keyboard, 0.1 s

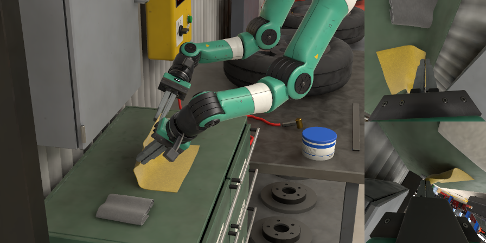R -73 667 1503, -35 46 -82, 90 41 -15, 2. L -104 670 1278, -60 68 42, -78 -62 -9, 2. Base. Camera 1693, -1 41 91, 100 2 0

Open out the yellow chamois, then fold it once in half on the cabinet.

R> d9 r1 s2 i1 j2 L> d6 r1 s2 k1 e2 j2 z2
